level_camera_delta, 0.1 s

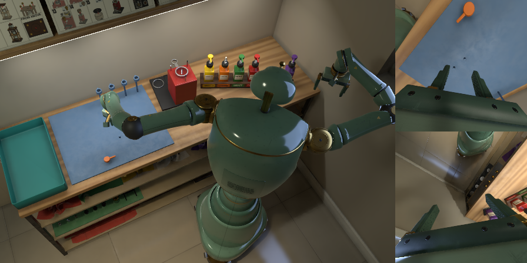R 663 1265 1085, 0 100 0, -95 0 32, 110. L -345 1508 1024, 2 100 2, -88 0 47, 52. Base. Camera 2451, 3 83 55, 100 -4 0

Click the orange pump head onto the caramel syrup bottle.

R500500500 L477527447499506501500 B500500500
